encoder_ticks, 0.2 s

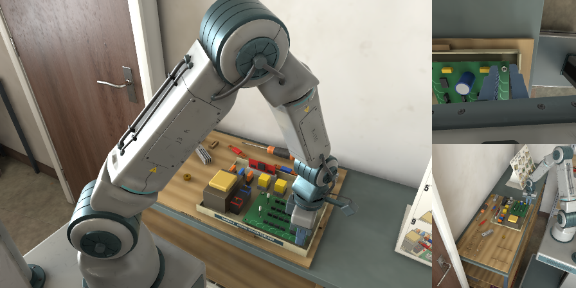R joints 52 33 17 122 -20 28 -119, 388 -258 48, -1 0 -100, -99 -15 1, 16. Torso joints 556. Base. Camera -158 -390 702, 67 47 -57, 56 -83 -2
2643,2420,2238,3441,1823,2363,697,16,556,0,0,2048

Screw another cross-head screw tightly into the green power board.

2710,2436,2318,3441,1731,2377,442,16,555,0,0,2048
